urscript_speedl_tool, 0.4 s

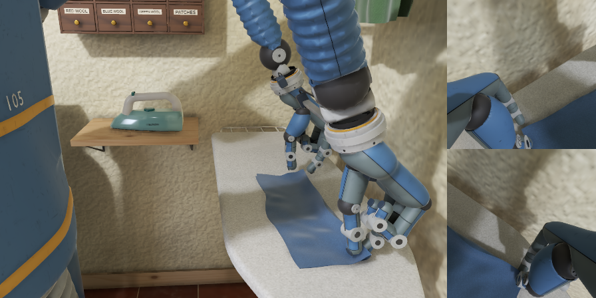R 248 383 545, -21 98 -3, 97 21 11, 0, tips 26 74 196, 29 98 199, 11 72 101, -18 69 90. L 228 378 917, -18 98 -2, -98 -18 -10, 14, tips 26 -46 198, 28 -103 200, 11 -70 119, -18 -65 107. Camera 1299, 0 34 94, 100 -1 0

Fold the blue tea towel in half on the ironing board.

speedl(in_tool([0.000, -0.001, -0.001, 0.00, 0.00, 0.00]), a=5) # right
rq_move(254) # right
set_thumb([0.000, 0.000, 0.000]) # right
set_index([0.000, 0.000, 0.000]) # right
set_middle([0.000, 0.000, 0.000]) # right
set_ring([0.000, 0.000, 0.000]) # right
speedl(in_tool([-0.023, 0.059, -0.067, 0.19, 0.02, 0.00]), a=5) # left
rq_move(232) # left
set_thumb([0.000, 0.000, 0.000]) # left
set_index([0.000, 0.000, 0.000]) # left
set_middle([0.000, 0.000, 0.000]) # left
set_ring([0.000, 0.000, 0.000]) # left
